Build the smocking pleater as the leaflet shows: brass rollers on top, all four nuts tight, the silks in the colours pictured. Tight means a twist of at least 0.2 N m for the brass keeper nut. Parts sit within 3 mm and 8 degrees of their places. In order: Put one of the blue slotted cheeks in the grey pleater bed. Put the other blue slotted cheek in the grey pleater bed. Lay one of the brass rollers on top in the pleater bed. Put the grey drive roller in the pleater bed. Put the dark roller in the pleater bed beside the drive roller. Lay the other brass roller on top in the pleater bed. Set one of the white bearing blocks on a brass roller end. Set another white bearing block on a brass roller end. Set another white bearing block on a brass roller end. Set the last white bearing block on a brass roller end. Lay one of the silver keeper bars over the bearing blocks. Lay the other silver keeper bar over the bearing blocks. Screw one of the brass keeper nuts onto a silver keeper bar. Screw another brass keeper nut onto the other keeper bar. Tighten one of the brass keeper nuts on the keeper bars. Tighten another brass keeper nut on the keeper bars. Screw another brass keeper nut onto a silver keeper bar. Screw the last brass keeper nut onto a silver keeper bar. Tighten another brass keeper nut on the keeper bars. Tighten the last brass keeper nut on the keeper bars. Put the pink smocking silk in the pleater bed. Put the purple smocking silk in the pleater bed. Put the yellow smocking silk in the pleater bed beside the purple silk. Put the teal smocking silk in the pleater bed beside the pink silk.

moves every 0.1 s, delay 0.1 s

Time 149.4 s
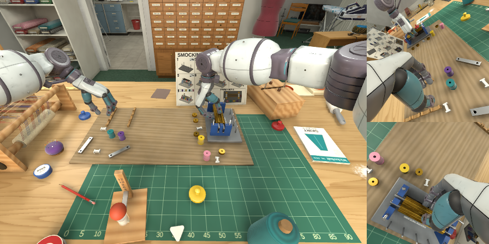C541 R539622408565576497424565503015t522541652i534577654m509577654e592536329 L408614402500600500400500492028t521466653i534418654m509417654e358547297 E500541

Lt500505502i499493502m499505497
Lt500519503i497478503m498519483
Lt500533502i493465502m498525463
Lt501536498i493463497m500522452
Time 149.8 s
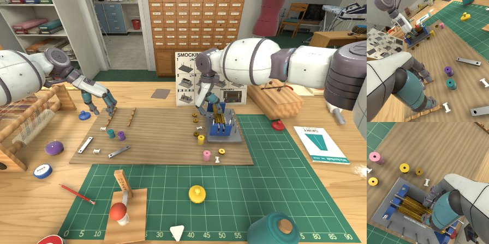C541 R539622408564576497424565503015t522542652i534577654m509577654e592536329 L408614402500600500400500492040t521478655i532403657m508431643e358547297 E500541

Lt501528497i492475495m501508460
Lt500517496i494489496m501502478
Lm501500491
Lm500500496
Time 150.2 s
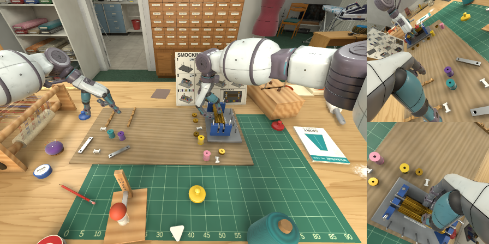C541 R539622408564576497424565503015t522542652i534577654m509577654e592536329 L408614402500600500400500492082t522512652i523372653m508445596e358547297 E500541

hold
Lm500500499
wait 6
Rt502523491m499488495
R501500500t501511497i499493498m499494498
Rt501500500i500501500m500499500
Rt500499500m500501500
hold
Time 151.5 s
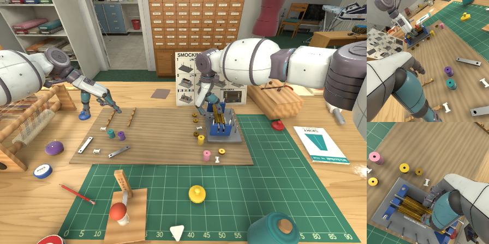C541 R539622409564576497424565503018t522541653i534579655m509579654e592536330 L408614402500600500400500492085t521514652i522371653m508446593e358547297 E500541

Rt500499500i500500499m500500499
Rt500498500m500500499
Rt500496500i500502500m500502500
Rm500502500 Lt501498501i500503501
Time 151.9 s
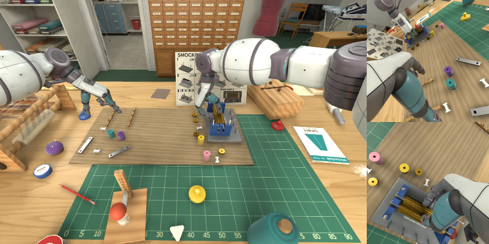C541 R539622409564576497424565503022t522539653i534581654m509581654e592536330 L408614402500600500400500492085t521514652i522371653m508446593e358547297 E500541

R497495500 L499494500t500490502i499510502
R491489500i499501500 L497486499t500487502i499513502
R485479500i499500499 L494473499t500486501i500513501
R482473500t500498500i500499500m500499500e489484503 L491463498t500489500i500511500e496484496
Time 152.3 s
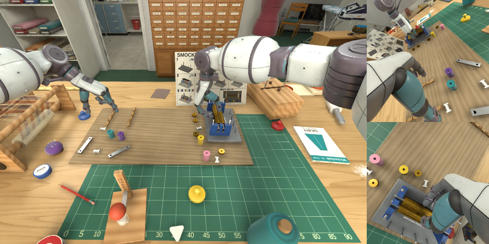C541 R537619409564576497424564503026t522537652i534583655m509583654e591535330 L407611401499600500400499492068t521503654i521382655m508446593e357546296 E500541

R485473499501503501500 L488455499t500491500i500510500e496480496
R491479499503508503500 L487452499t500491499i500510496e497480496
R496491497504512506500t499499501 L488472499t500491496i501510491
R497501498506515508500 L493502500500500500500t501490489i502510485
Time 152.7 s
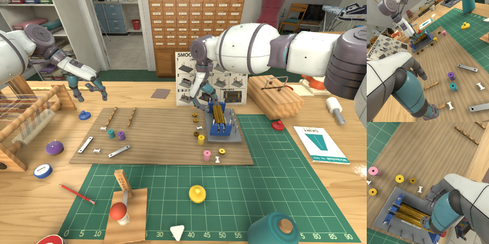C541 R532610408562578495423562510027t522535653i534582655m509582654e590530330 L402593401500600500400500492048t522490653i521397653m508446593e356539295 E500541

R497509497506517509500 L496531501t502490484i503509484
R495511498507517509500 L498541502t502492485i502509489
R495509497507517509500 L499541501t501493490i501505496e501514501
R495510495507517509500 L500541499t500494495i500503499e502513502
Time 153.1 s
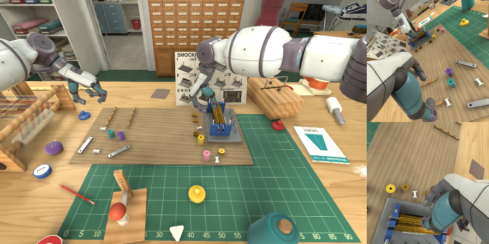C541 R529613407551586489421551534028t521534653i534582655m509582654e598531327 L401604401500600500400500492029t524478636i525410635m508446593e356542294 E500541

R496509495507517509500 L500540498t500496498i500504500e502514501
R497509496507517509500 L500541499e503516502
R496511496507517509500 L499541499e503517502
R496512496507517509500 L499540500t500496500i500501500e503517502
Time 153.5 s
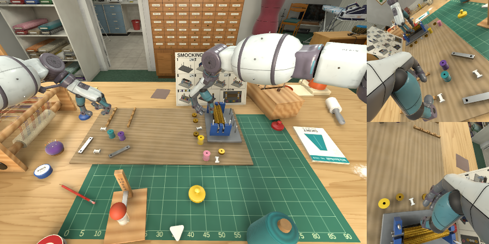C541 R527617405537592487427538556027t521534653i534582655m509582654e606532324 L401621401500600500400500492023t524473633i525414635m508446593e357548296 E500541

R495509496507517509500e518501490 L500533501t500498500i500502500m500500499e504514502
R496510495507517509500 L500526500t501495499i501505499m500500497e503511501
R496509495507517509500 L500514500t500499500i500499500m501500500e502506501
R496511494507517509500 L499507499i500498500m500500501
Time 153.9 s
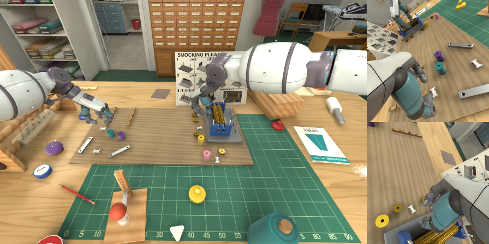C541 R524621404523597489439523576027t521534653i534582655m509582654e613533320 L400633401500600500400500492017t524469633i526417635m508446591e359554296 E500541

R495510495507517509500 L500501500
R495510496507517509500
R496511495506516508500
R496510496506515507500
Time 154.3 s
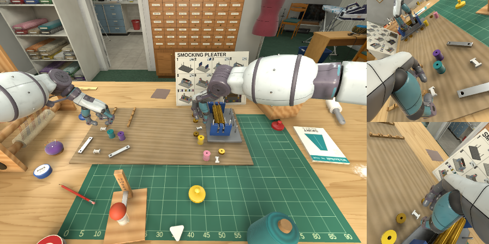C541 R522625402508599494457509590027t521534653i534582655m509582654e618537317 L400634401500600500400500492019t524470633i525414635m508446593e359555297 E500541

R497508496505512506500e506509496
R498506497504509505500
R499502499503505503500
R499502499501502501500
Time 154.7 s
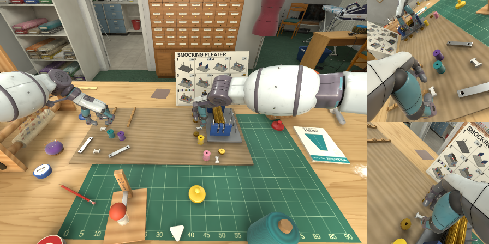C541 R520628401500600500472500596027t521534653i534582655m509582654e621541315 L400634401500600500400500492019t524470633i525414635m508446593e359555296 E500541

hold
hold
R500500500
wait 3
L500501501
hold
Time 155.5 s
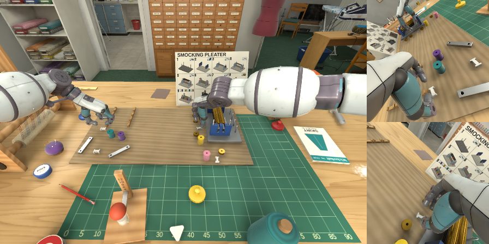C541 R520628401500600500472500596027t521534653i534582655m509582654e621542315 L400634401500600500400500492019t524470633i526414635m508446593e359555296 E500541

hold
hold
R500507499500501500500 L500499500
R500515499500501499500
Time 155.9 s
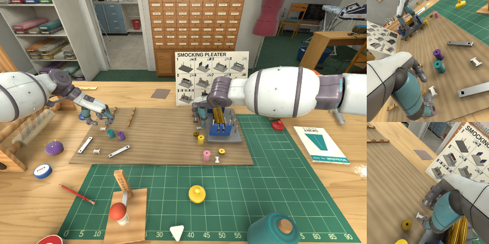C541 R520628401500600500472500596027t521534653i534582655m509582654e621542315 L400634401500600500400500492019t524470633i525414635m508446593e359555297 E500541

R499519498500501499500
R499515500
R500512500 L500500500
R500511500
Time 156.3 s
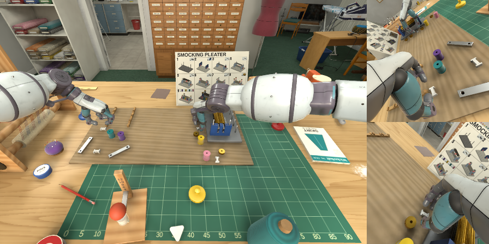C541 R520635400501600500474500596027t521534653i534582655m509582654e620545315 L400634401500600500400500492019t524470633i526414635m508446593e359555297 E500541

R500507500
hold
Rt500499500
Rt500502500i500497500m500499501
Rt500505500i500494500m500496500
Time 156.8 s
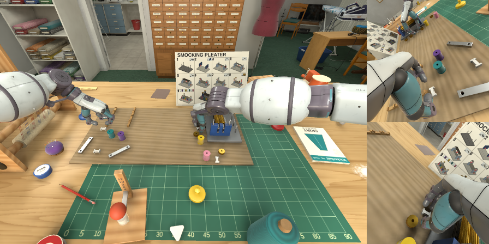C541 R520637400501600500473500596027t521534653i534582655m509582654e620547316 L400634401500600500400500492019t524470633i526414635m508446593e359555297 E500541

Ri500494500m500495500
Rt501506500i500494500m500494500
Rt501507500i500494500m500495500
Ri500494500m500495500
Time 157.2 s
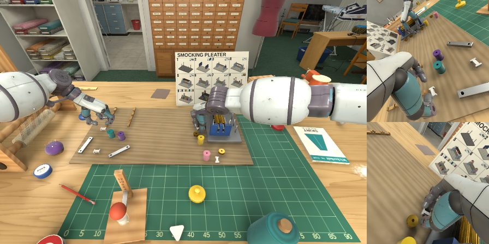C541 R520637400501600500473500596019t521537654i534576655m509577655e620547316 L400634401500600500400500492019t524470633i526414635m508446593e359555297 E500541

Rt500508500m500494500
Rt500505498i499497499m500498499
Rt501510498i499496499m499497499
R498503502t501510497i499495499m499497499e497498502
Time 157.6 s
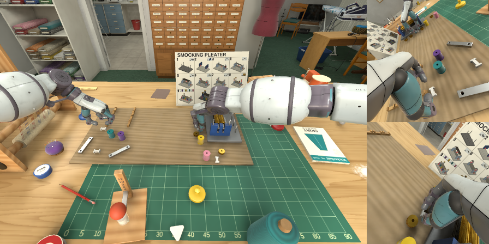C541 R520636400501600500473500596009t521541654i534570655m509571655e620547316 L400634401500600500400500492019t524470633i526414635m508446593e359555297 E500541

R492502503i499495499
R486502503m500497499
R483503503
R483503503t502507499m500498499
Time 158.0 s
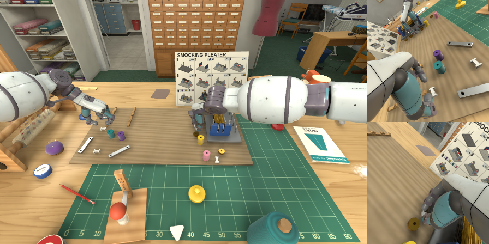C541 R517637401500600500474500596007t520543654i533569655m509571654e617547317 L400634401500600500400500492019t524470633i526414635m508446593e359555297 E500541

R483503502t502507498
R483503501t502506498i500497498
R483503501500499500500i500497499e488500507
R484502501500497500500
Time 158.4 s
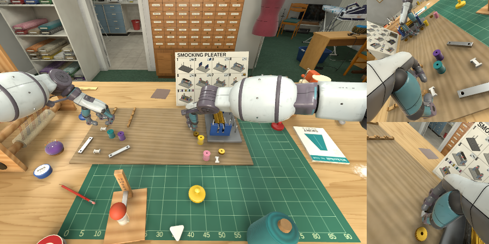C541 R511637402501600500473500596007t520542654i533569655m509571654e613548320 L400634401500600500400500492019t524470633i525414635m508446593e359555297 E500541

R487502500500494500500t503509498m500497499
R490502500500490500500i499496499
R491502500500486500500
R490502500500483500500i499496498e497495502
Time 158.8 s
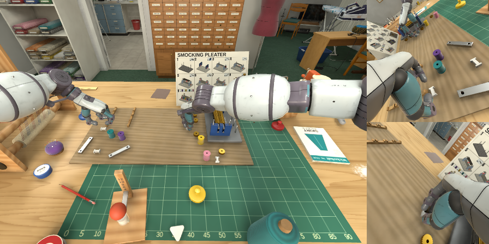C541 R506637402501600500466500594007t520542653i534569655m509571654e610547322 L400634401500600500400500492019t524470633i526414635m508446593e359555297 E500541

R489502500500482500500e496493503
R488502500500481501500e495494503
R489502501500481501500
R490502501500482501500
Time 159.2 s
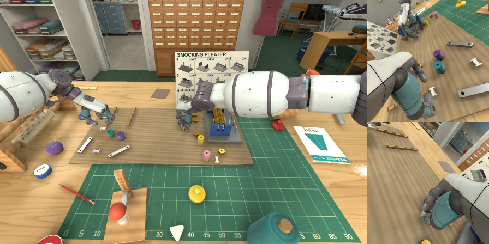C541 R501636402501600500444500583007t520542653i534569654m509571654e608544323 L400634401500600500400500492019t524470633i526414635m508446593e359555297 E500541

R491502501500484500500
R492502501500486500500
R494502501500490500500
R496502500499494501500
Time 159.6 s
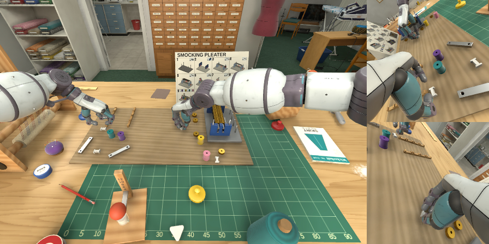C541 R498637402501600501427500568007t521542653i534569654m509571654e606544324 L400634401500600500400500492019t524470633i526414635m508446593e359555297 E500541

hold
hold
hold
L500507500500501500500
